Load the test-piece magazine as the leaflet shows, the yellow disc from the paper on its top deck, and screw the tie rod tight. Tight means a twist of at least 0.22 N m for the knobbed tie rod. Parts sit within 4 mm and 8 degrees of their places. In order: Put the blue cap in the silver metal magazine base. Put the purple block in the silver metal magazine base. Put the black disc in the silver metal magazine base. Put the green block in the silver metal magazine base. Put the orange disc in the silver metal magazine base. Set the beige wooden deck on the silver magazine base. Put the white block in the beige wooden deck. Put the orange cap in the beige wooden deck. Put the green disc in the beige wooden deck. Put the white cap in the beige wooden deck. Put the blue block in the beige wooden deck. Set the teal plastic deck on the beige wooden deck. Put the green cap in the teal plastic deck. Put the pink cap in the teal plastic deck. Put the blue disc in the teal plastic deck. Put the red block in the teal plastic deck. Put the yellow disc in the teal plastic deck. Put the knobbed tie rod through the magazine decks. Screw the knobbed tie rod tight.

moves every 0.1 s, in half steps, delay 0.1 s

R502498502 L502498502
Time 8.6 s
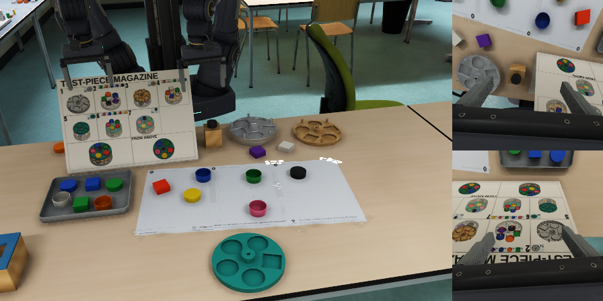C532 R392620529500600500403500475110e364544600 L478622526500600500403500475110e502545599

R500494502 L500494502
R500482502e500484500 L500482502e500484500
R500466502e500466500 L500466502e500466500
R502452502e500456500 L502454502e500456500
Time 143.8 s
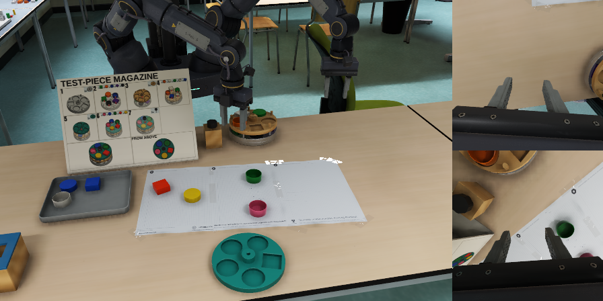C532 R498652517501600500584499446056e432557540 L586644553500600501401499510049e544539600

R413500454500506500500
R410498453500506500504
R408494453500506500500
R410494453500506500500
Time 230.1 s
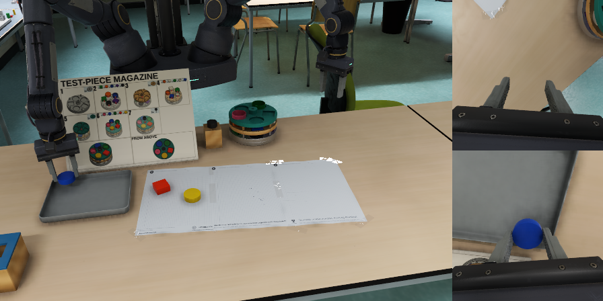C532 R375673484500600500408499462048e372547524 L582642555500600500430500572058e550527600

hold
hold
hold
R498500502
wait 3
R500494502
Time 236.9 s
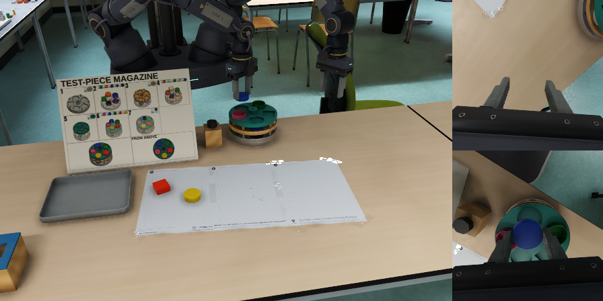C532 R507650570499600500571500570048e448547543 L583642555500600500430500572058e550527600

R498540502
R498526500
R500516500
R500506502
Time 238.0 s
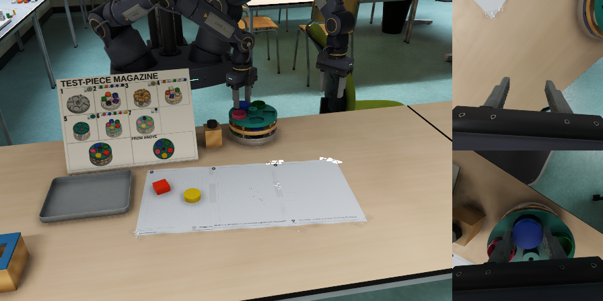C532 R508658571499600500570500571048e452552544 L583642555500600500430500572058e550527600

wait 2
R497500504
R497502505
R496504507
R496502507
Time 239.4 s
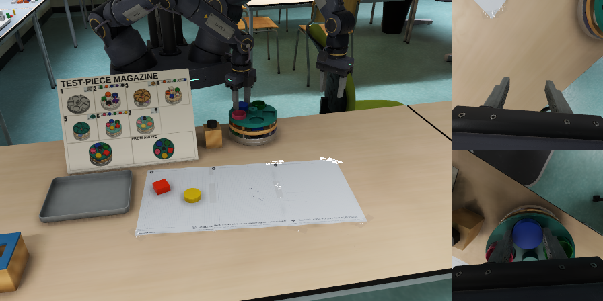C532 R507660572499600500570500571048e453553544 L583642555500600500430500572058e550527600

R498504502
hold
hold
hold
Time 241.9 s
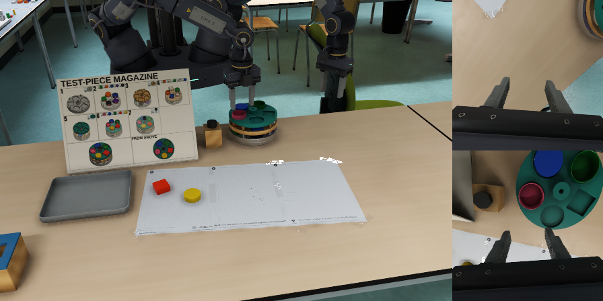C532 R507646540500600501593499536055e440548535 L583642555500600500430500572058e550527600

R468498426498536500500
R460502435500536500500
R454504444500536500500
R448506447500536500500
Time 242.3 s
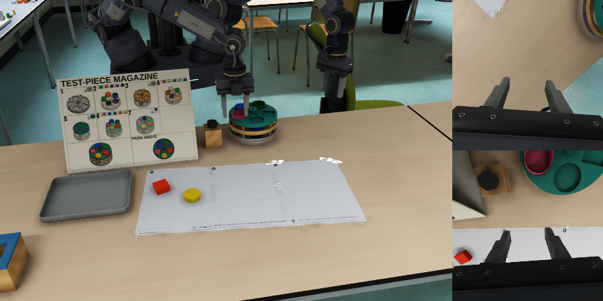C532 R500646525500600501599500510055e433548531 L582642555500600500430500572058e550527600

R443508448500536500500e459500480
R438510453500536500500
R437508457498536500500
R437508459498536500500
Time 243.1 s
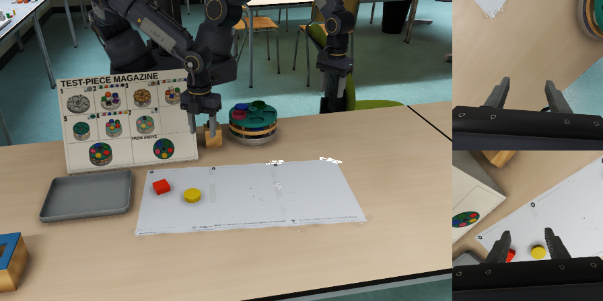C532 R476650504501600500591499458055e416545525 L583642555500600500430500572058e550527600

R436518454500536500500
R437520457500536500500
R437520457500536500500
R437524459500536500500
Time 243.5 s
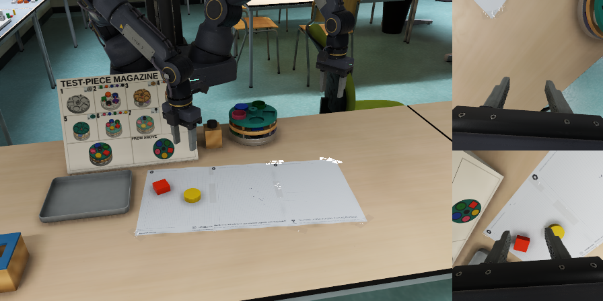C532 R463654493501600500576500435055e409546522 L582642555500600500430500572058e550527600

R435530460500536500500
R436536463500534500500
R440542465498530500500
R458546477500522500500
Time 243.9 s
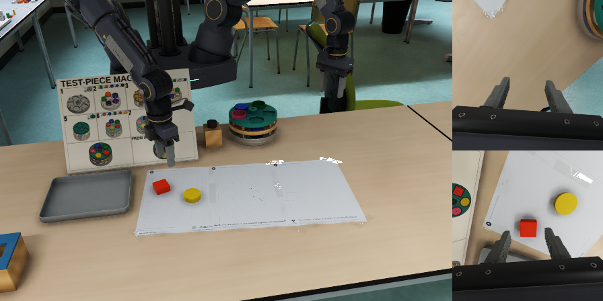C532 R450662484501600500556500417055e403549520 L582642555500600500430500572058e550527600

R476548489500512500500
R491536496
R496522501
hold
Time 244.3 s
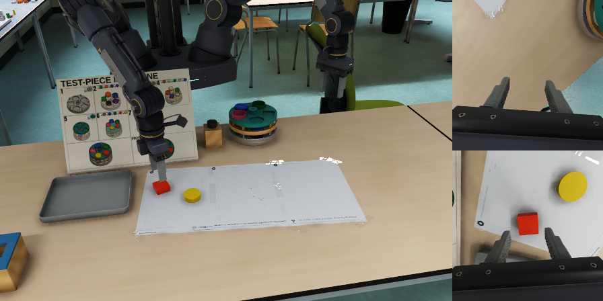C532 R445671482501600500550500413055e402555517 L583642555500600500430500572058e550527600

R500502502
hold
R500498502500502500500
R498498502
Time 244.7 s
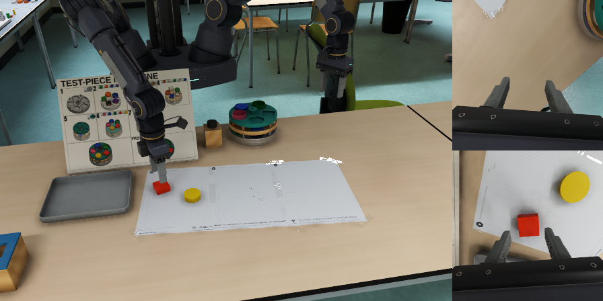C532 R445672482501600500550500413055e403556517 L582642555500600500430500572058e550527600

hold
hold
R498504502
R498510502
R498520500
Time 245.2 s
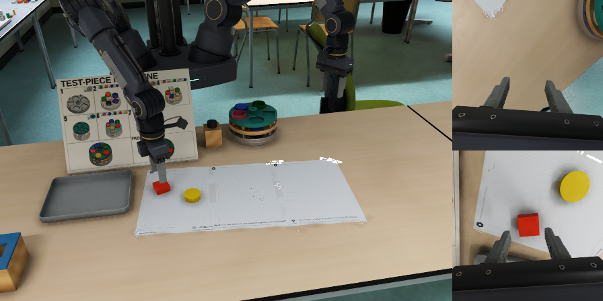C532 R445672482501600500549500413055e403557517 L582642555500600500430500572058e550527600

R498528500500498500503
R498534500
R500530500
R500522500498500500495
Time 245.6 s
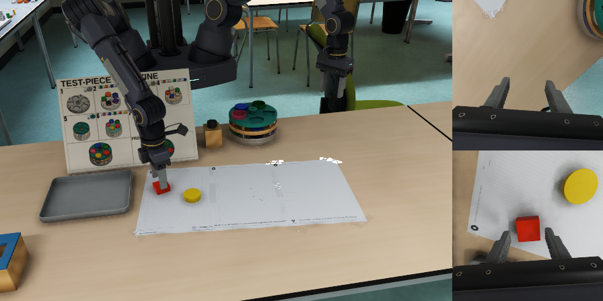C532 R445678481501600501550500413058e404561515 L583642555500600500430500572058e550527600

R500514502
hold
R498500502500500500505
hold
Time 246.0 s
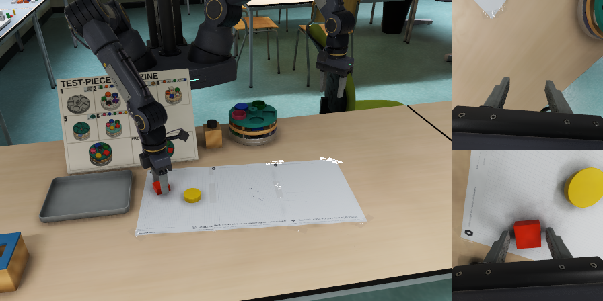C532 R445681482501600500550500413055e405564515 L583642555500600500430500572058e550527600

R498500502500500500495
hold
R498498502500500500495
hold
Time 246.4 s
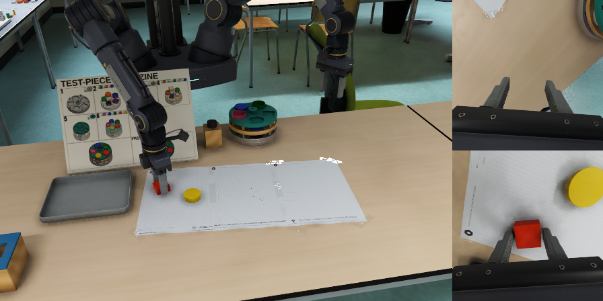C532 R445682481500600500550500413048e405564515 L583642555500600500430500572058e550527600

R500498502500500500495
hold
R498500502500500500495
hold
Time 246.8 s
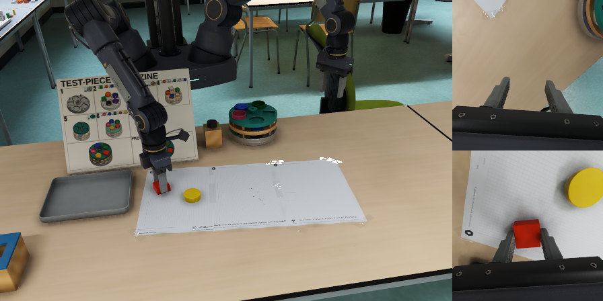C532 R445681482500600500550500413039e405564515 L583642555500600500430500572058e550527600

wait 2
R498494500
R498488500
R500474502
R500462502
R502448502
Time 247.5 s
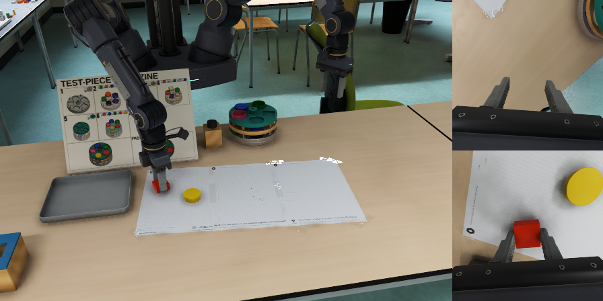C532 R445679481500600500550500413039e405562515 L583642555500600500430500572058e550527600

R503438505500502500500
R513432507500508500500
R524432505500514498500
R535434507500520500500
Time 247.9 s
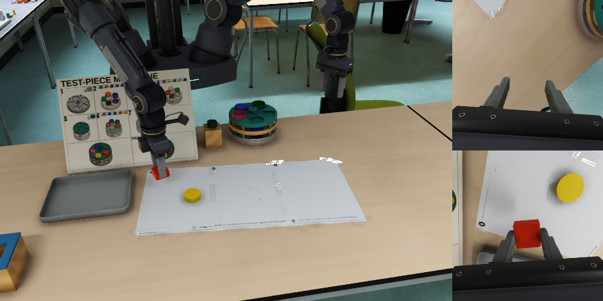C532 R447667482500600500547500412039e403553518 L582642555500600500430500572058e550527600

R546440513502526500500
R560450524500528500500
R569462534500524500500
R571472541500520500500
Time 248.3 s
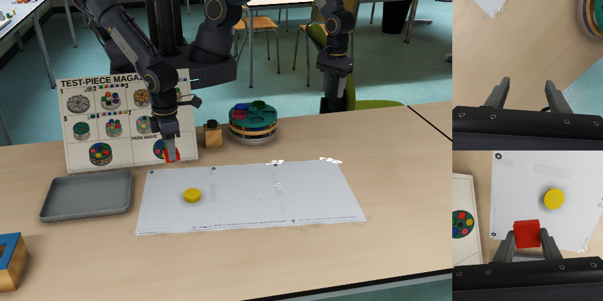C532 R457654485501600500531500405039e409545523 L583642555500600500430500572058e550527600

R574476546500516500500
R572484549500514498500e546496515
R571490553500512498500
R569490555500510500500
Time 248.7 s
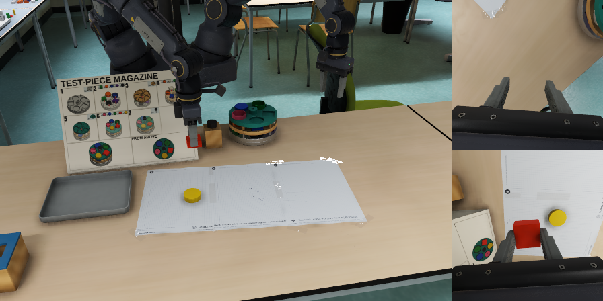C532 R473649494500600500518500402039e419543527 L583642555500600500430500572058e550527600

R569488555500508500500
R570488557500508498500
R568490557500508500500
R567490552500508500500
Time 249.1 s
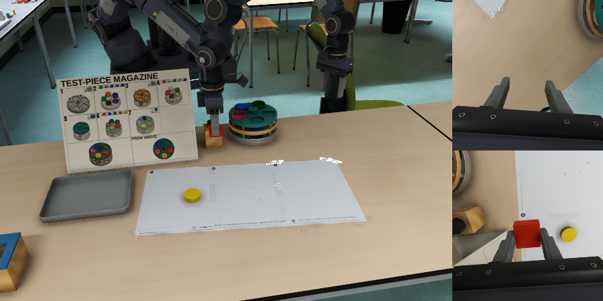C532 R488647506501600500511500401039e430542532 L583642555500600500430500572058e550527600

R569490551500508498500
R569492551500508498500
R575494554500508500500
R573494554500508500500
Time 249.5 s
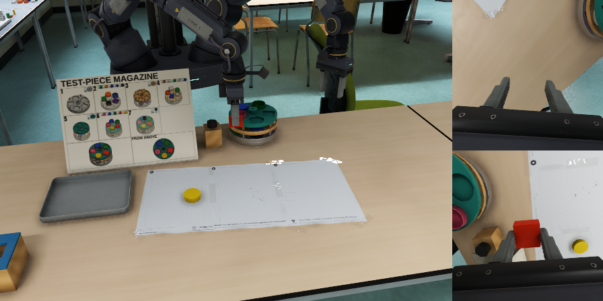C532 R504645517501600500505500400039e441544539 L583642555500600500430500572058e550527600

R567492552498508500500
R562494557498510498500
R554496564500510498500
R547500571500508500500
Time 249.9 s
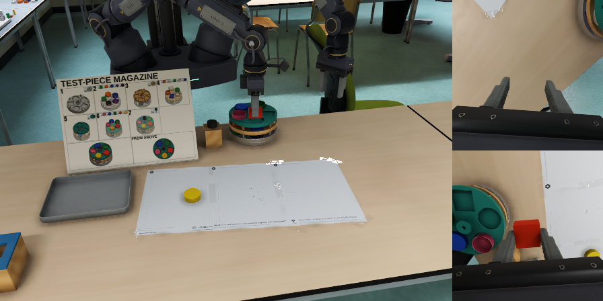C532 R519644529501600499499499400039e452547547 L583642555500600500430500572058e550527600

R536502575500508500500
R525502577500508498500
R515504577500508498500
R512506580500508500500
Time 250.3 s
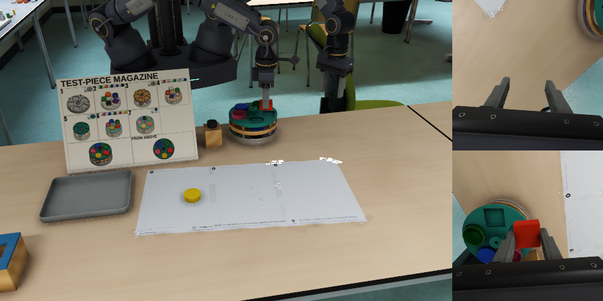C532 R527645544501600499492500400039e458548555 L583642555500600500430500572058e550527600

R511512576500508500500
R509524557
R503536533502504500500
R499540514
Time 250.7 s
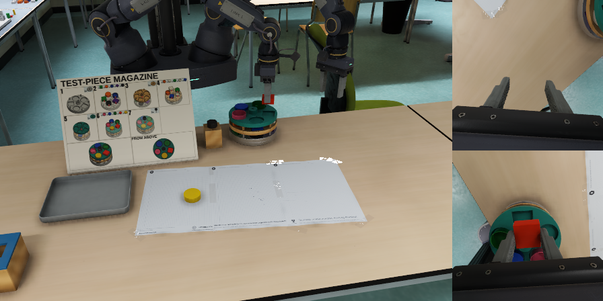C532 R530648559501600499487499401039e463548563 L583642555500600500430500572058e550527599

R497538504
R500528500
R500518500
R500508500
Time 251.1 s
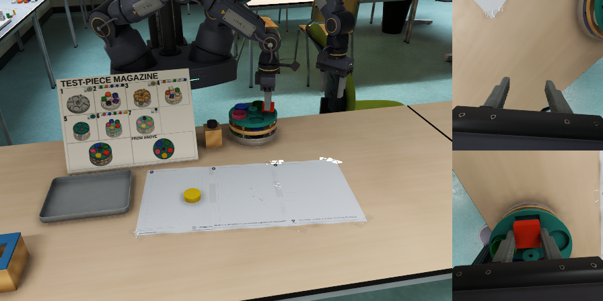C532 R530656561500600500486500401039e465553563 L583642555500600500430500572058e550527599

hold
R498498502
hold
hold
R498500500
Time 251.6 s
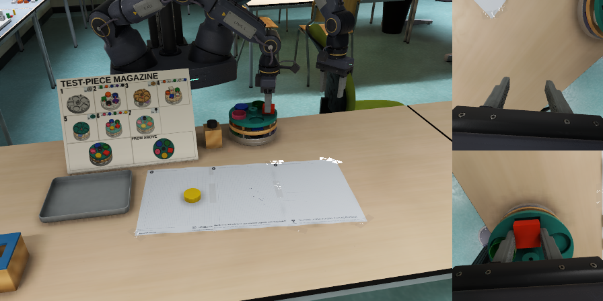C532 R530658561500600500486500401039e466554563 L583642555500600500430500572058e550527599

R498504498498498500500
R498506498
R498506500
hold
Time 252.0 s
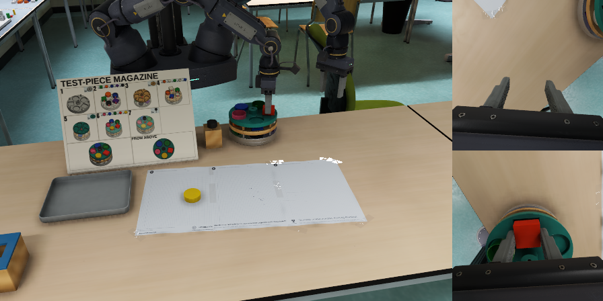C532 R531659560500600499487499401039e466555563 L583642555500600500430500572058e550527599

hold
R498500502
hold
hold
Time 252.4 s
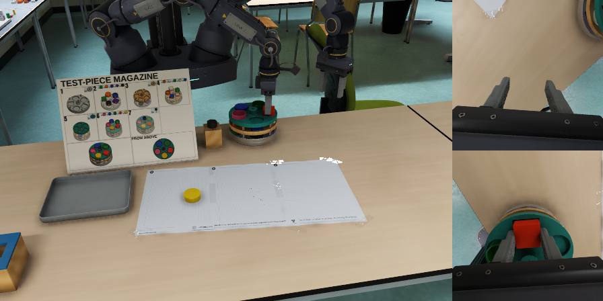C532 R531659560500600499487499401039e466555563 L583642555500600500430500572058e550527599

hold
R497498504
hold
R497498504
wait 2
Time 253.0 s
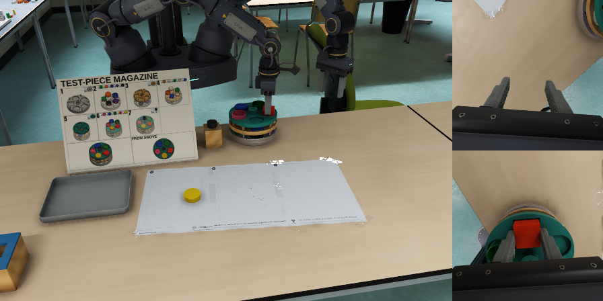C532 R530659560500600499487499401039e466555563 L583642555500600500430500572058e550527599

hold
R498502500
R498506500
R498508500500502500500
R498506502
hold
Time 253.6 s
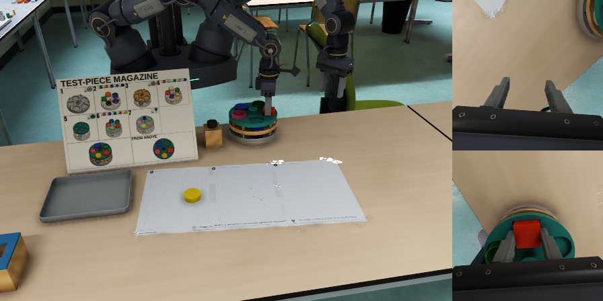C532 R531661560500600499486499401039e466556563 L583642555500600500430500572058e550527599

hold
hold
R498498502500500500514
R498498502500500500508
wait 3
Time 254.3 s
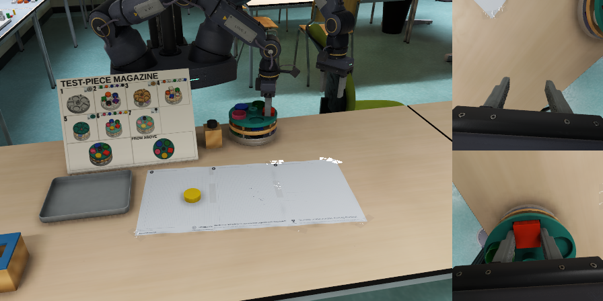C532 R531661560500600499486500401040e467556563 L583642555500600500430500572058e550527599

hold
hold
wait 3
R498492502
R498482502
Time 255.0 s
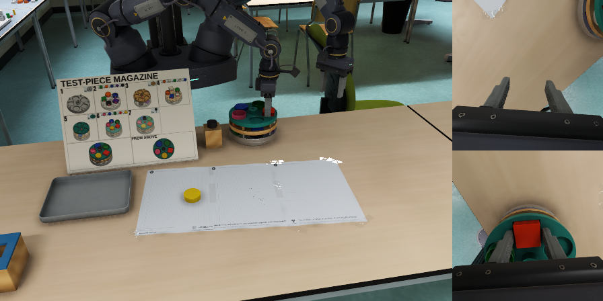C532 R531661560500600499486500401047e467556563 L583642555500600500430500572058e550527599

R497464504
R496448501
R489438482500506498500
R478444457500510500500
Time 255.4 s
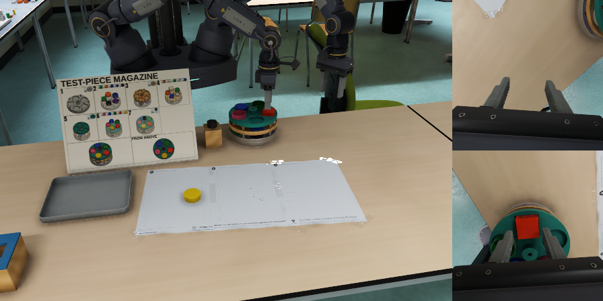C532 R530653560500600500486500401047e465552564 L583642555500600500430500572058e550527599

R469462432500514500500e467482461
R463482419500516500500
R461494410500518500500
R461500410500518500500
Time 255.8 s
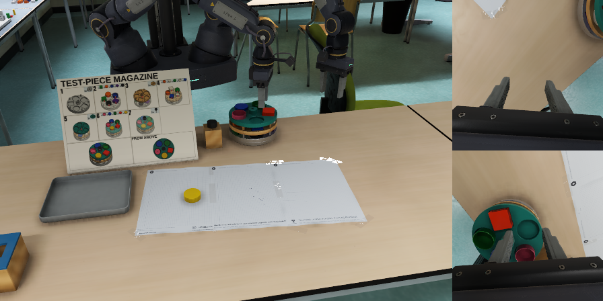C532 R524646545501600500475500403047e458546556 L582642555500600500430500572058e550528600

R458506414500520500500
R454510415500520500505
R449512420500520500500
R443512421500520500500
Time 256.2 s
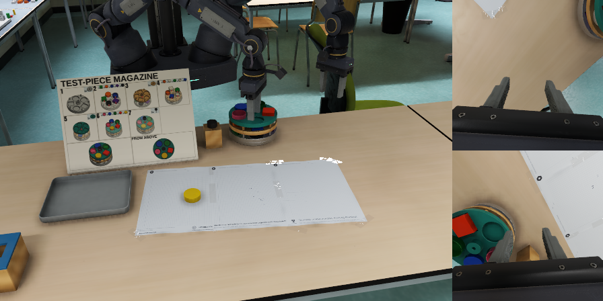C532 R515648526501600500461500408048e452547547 L583642555500600500430500572058e550527600

R439512420498520500500
R438514422498518500500
R436520424500518500500
R435522426500520500504
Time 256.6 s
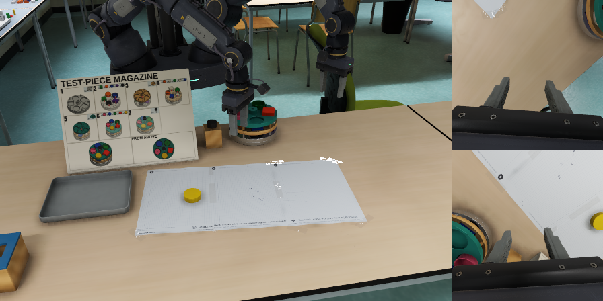C532 R503651508501600500448500414052e445548539 L583642555500600500430500572058e550527600

R437522430500520500500
R436520432500518500503
R435522430500518500500
R433522429498520500500
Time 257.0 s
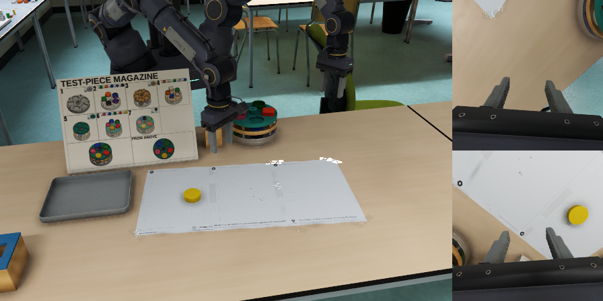C532 R491656495500600500438500422059e437552531 L583642555500600500430500572058e550527600

R436526432498520500500
R444528436500518500503
R450536447500514502500
R457540459500510500500
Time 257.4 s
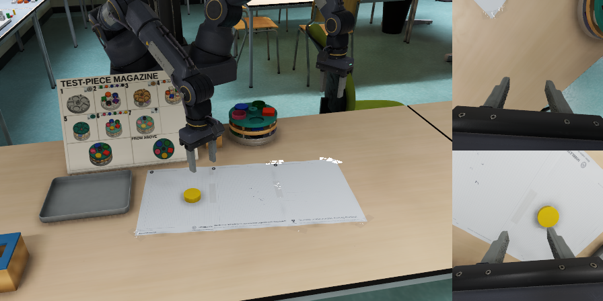C532 R477662478500600500426500432062e431558525 L582642555500600500430500572058e550527600

R466540467498506500500
R473536472498504500500
R481524484500504500500
R487516493
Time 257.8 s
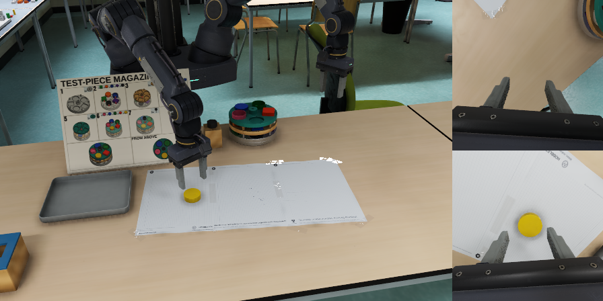C532 R470671471500600500423500436062e428566521 L583642555500600500430500572058e550527600

R494506499
hold
R498498502
hold
R498500502498500500503
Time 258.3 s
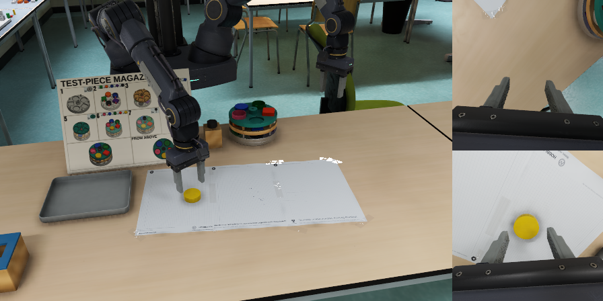C532 R469673470500600500423500436062e428569520 L583642555500600500430500572058e550527600

R498506502
R499516504500500500497
R499532506
R499540506500500500493
